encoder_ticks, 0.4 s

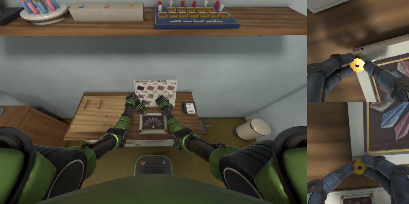R joints -18 20 60 -35 -91 -71, 567 -121 868, 0 6 -100, -5 100 6, 13, tips 0 -15 145, 12 14 146, -12 17 146. L joints -5 20 61 35 -91 70, 566 119 868, 3 5 -100, -37 -93 -5, 14, tips 0 17 145, 12 -14 146, -12 -14 146. Torso joints 794. Base. Head 0 57. Camera 125 0 1786, 53 0 -85, 0 -100 0
1838,2275,2735,1646,1016,1241,13,0,-15,145,12,14,146,-12,17,146,1986,2273,2736,2449,1014,2849,14,0,17,145,12,-14,146,-12,-14,146,794,0,0,2048,2047,2701

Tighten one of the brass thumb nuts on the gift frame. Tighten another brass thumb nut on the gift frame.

1886,2384,2564,1920,796,1846,1,0,-2,140,12,7,144,-12,7,143,1935,2377,2577,2172,791,2247,0,0,5,140,12,-8,143,-12,-6,143,794,0,0,2048,2048,2700
